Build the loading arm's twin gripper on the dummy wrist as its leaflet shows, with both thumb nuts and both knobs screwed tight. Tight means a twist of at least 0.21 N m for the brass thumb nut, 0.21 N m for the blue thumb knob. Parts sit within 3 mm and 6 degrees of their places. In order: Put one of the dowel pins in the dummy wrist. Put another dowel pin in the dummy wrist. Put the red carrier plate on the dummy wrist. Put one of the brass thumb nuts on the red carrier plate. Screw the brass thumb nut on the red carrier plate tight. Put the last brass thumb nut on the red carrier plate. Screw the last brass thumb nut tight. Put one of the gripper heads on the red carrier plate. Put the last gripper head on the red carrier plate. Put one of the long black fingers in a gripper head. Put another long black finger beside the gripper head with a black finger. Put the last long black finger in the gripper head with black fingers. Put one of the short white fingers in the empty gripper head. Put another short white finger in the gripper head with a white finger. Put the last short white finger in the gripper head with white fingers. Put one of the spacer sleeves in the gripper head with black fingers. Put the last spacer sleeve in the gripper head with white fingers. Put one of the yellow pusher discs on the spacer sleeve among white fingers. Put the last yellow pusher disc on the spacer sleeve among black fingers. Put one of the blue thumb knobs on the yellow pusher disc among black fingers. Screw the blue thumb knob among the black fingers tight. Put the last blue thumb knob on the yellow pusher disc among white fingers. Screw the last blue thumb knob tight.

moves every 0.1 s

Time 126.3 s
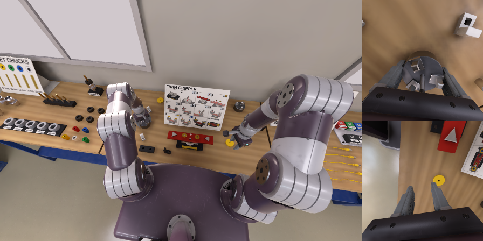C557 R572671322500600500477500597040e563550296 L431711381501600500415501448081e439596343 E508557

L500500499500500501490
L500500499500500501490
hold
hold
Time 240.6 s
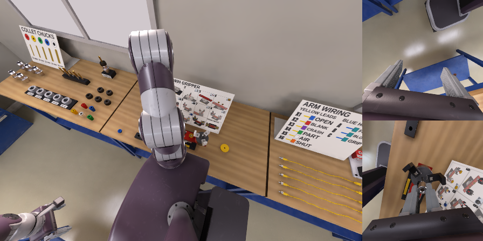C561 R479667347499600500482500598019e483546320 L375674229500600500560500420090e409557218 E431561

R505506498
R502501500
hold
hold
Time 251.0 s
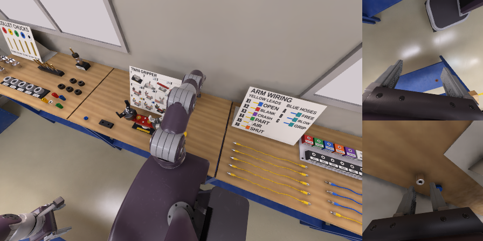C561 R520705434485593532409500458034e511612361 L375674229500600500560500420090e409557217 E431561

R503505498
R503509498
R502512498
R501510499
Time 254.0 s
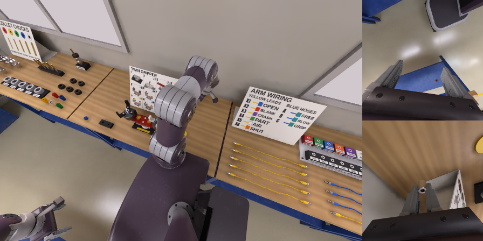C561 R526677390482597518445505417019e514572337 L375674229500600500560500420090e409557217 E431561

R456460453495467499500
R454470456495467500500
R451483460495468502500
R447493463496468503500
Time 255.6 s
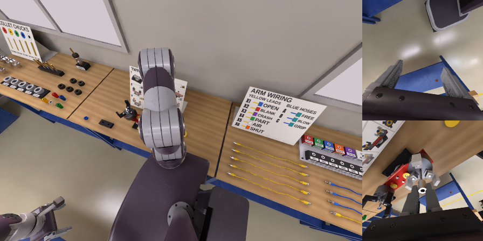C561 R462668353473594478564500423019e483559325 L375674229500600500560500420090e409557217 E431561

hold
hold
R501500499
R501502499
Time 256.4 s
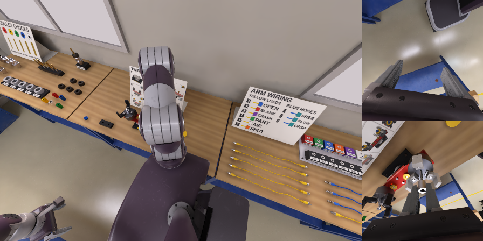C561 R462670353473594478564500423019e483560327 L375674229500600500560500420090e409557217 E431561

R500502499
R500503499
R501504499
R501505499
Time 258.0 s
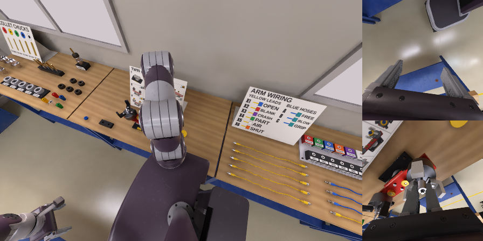C561 R461680353473594478564500423019e482566332 L375674229500600500560500420090e409557217 E431561

R502505499
R501505499
R501505499
R502504499
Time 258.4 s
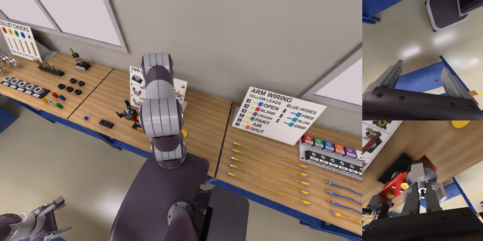C561 R462682353473594478564500423019e482567333 L375674229500600500560500420090e409557217 E431561

R501503499
hold
R501500500
hold
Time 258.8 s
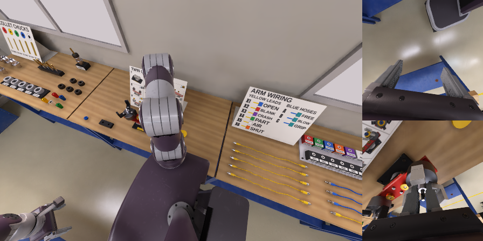C561 R461683353473594478564500423019e482568334 L375674229500600500560500420090e409557217 E431561

hold
R501498499500500500514
R501498499500500500507
R501498499
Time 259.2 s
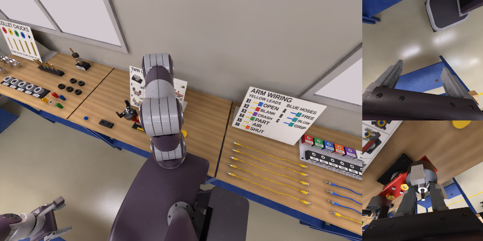C561 R462683353473594478564500423025e482568334 L375674229500600500560500420090e409557217 E431561

hold
hold
R501499499
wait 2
R501494499
R501486499
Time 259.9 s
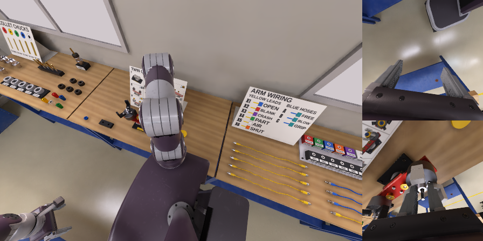C561 R462682353473594478564500423026e482567333 L375674229500600500560500420090e409557217 E431561

R501475499
R502468498500501499540
R509469496500506497540
R518476494499512494533
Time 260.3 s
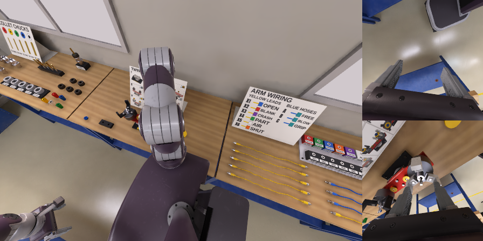C561 R463670353474594479561499421066e484559326 L375674229500600500560500420090e409557217 E431561

R530487493499520491500
R539498492499527488500
R544510491500531486500
R546520491501532486500
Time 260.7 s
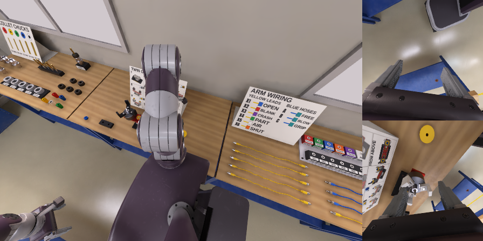C561 R478669350483598487527492404070e488554321 L375674229500600500560500420090e409557217 E431561

R547530490503533487500
R545538490504533488500
R540543490504529490500
R531544493504523492500
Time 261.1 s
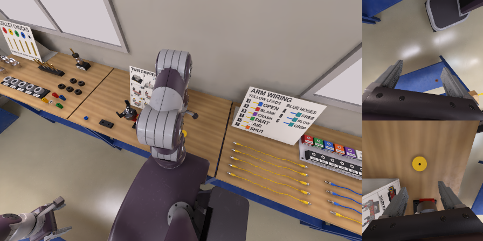C561 R497685347494600497480496402070e496562326 L375674229500600500560500420090e409557217 E431561

R520545495503515494500
R510544497502507496500e510536529
R505539497501503498500e506535520
R502531498 Le499499500
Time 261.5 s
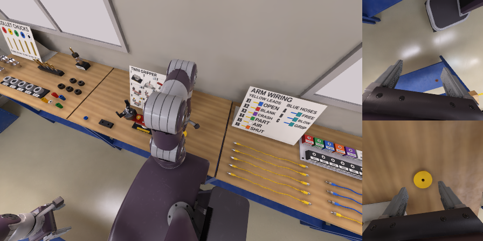C561 R502701346499600499466499406070e500575335 L375673229500600500560500420090e410556217 E431561

R500521498
R499512499
R499506498
hold
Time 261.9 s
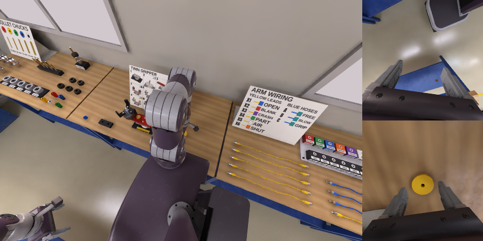C561 R502708346499600500466499406070e500582335 L375673229500600500560500420090e409555217 E431561

hold
R501502499
R501506499
R500510499
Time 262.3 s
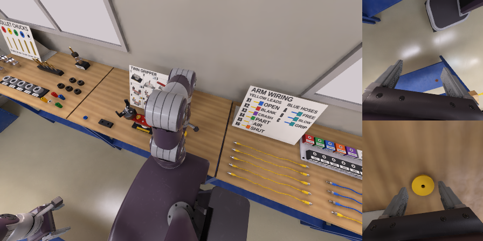C561 R502709346500600500466500406070e500583335 L375673229500600500560500420090e409555217 E431561

R500512499
R500510499
R500506499
R500503499
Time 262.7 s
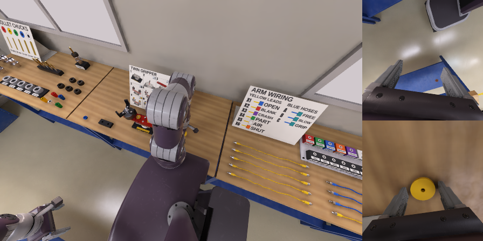C561 R502714346500600500466500406070e500588335 L375672229500600500560500420090e409555217 E431561

hold
hold
R501499500500500500460
R501499500500500500460
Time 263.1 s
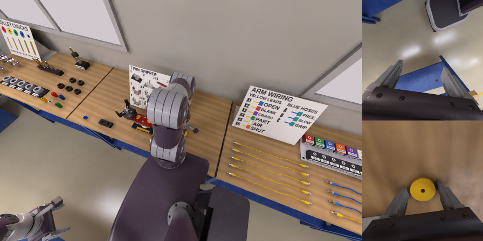C561 R502714346500600500466500406055e500588336 L375673229500600500560500420090e409555217 E431561

R500499499500500500460
R500499499500500500490
R500499499501500500490
R500499499501500500490
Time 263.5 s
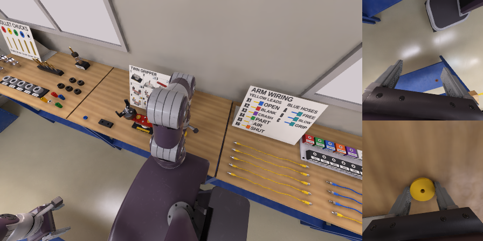C561 R502714346500600500466500406054e500588335 L375673229500600500560500420090e409555217 E431561

hold
hold
hold
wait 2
R501493499
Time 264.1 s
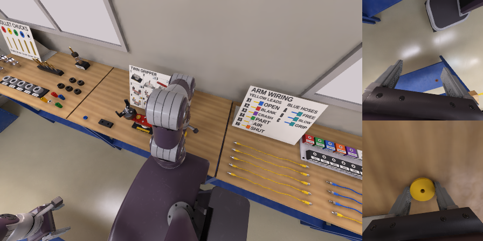C561 R502714346500600500466500406054e500588334 L375673229500600500560500420090e409555217 E431561

R501484499
R501471499
R499459500
R494450501499498500500
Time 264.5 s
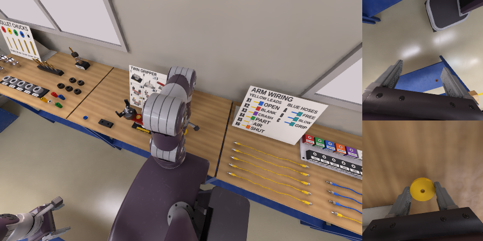C561 R502702346500600501465501406054e499577332 L375673229500600500560500420090e409555217 E431561

R486446502499495500500
R473445504499490500500
R461446506499486500500
R453452508499483501500
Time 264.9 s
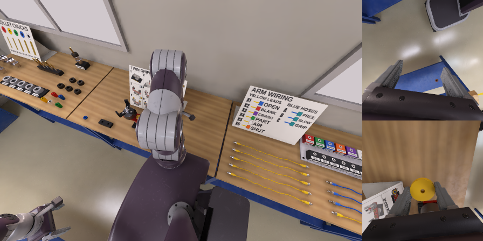C561 R492679348501600501478501402054e490557322 L375673229500600500560500420090e409555217 E431561

R450461510499481502500
R449475511499481502500
R451489510499482502500
R458500508499485501500
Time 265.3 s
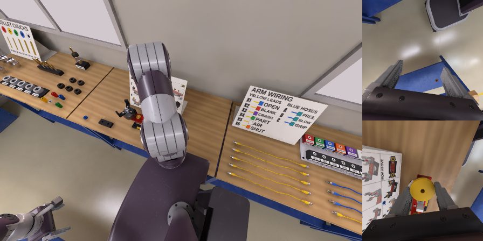C561 R471668352501600500505500400054e480551318 L375673229500600500560500420090e409555218 E431561

R468508506500488501500
R482510502500493502500
R493508500
hold
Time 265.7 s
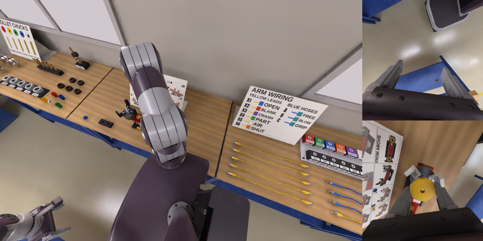C561 R462672354500600499517499401054e475554321 L375673229500600500560500420090e409555217 E431561

R500500499
hold
hold
hold
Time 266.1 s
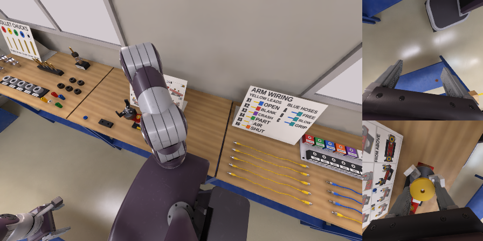C561 R461672354500600500517500401054e475554321 L375673229500600500560500420090e409555217 E431561

hold
R501500499
R502502499
R502503499
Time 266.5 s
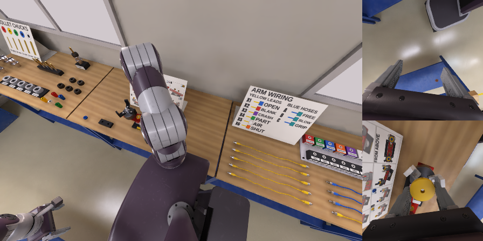C561 R462673354500600500517500401054e475555322 L375673229500600500560500420090e409555217 E431561

R501503499
R501503499
R501503499
R501503500
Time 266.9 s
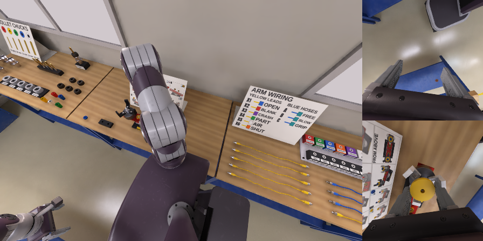C561 R462674354500600500517500401054e475556323 L375673229500600500560500420090e409555217 E431561

R501504499
R501504499
R501505499
R501505499
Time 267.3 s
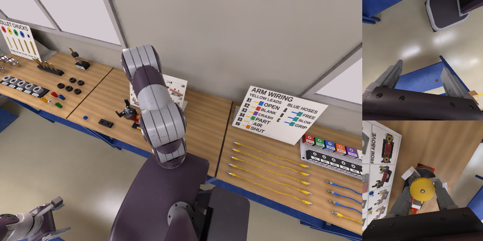C561 R462677354500600499517500401054e474557324 L375673229500600500560500420090e409555217 E431561

R501505499
R501504499
R501504499
R501504499
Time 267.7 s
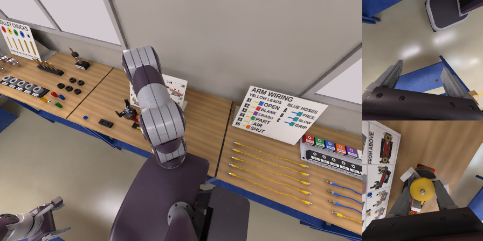C561 R462679354500600500517500401054e474559325 L375673229500600500560500420090e409555217 E431561

R501503499
R501502500
R501501500
hold
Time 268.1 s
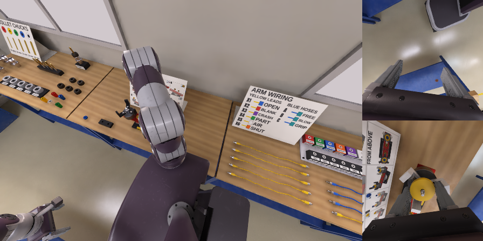C561 R462680354500600500517500401054e473560327 L375673229500600500560500420090e409555218 E431561

hold
R501500499501500500515
R501499499501500500506
hold
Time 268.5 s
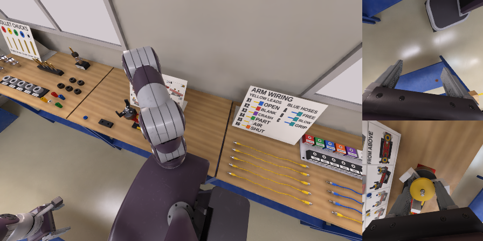C561 R462680354500600500517500401054e473559326 L375673229500600500560500420090e409555217 E431561

hold
hold
hold
hold
R501493500
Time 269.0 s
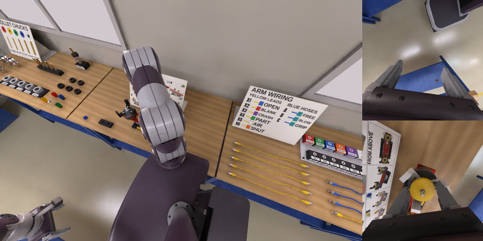C561 R462680354500600500517500401060e473559326 L375673229500600500560500420090e409555217 E431561

R501485500
R501474501500501500500
R503466504499504500500
R508467513499512500500e508481495 Le501500500
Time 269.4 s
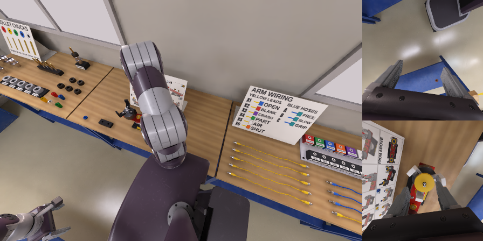C561 R463668356499600500512500401060e476553321 L375673229500600500560500420090e409556218 E431561

R514474524500520500500
R518485533500527500500
R519494536499529499500
R515498528500523499500
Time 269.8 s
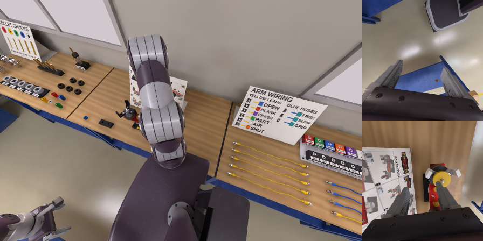C561 R469663369500600499474499403060e479552325 L375673229500600500560500420090e409556217 E431561

R510499518501515499500
R506499508501508500500
hold
hold
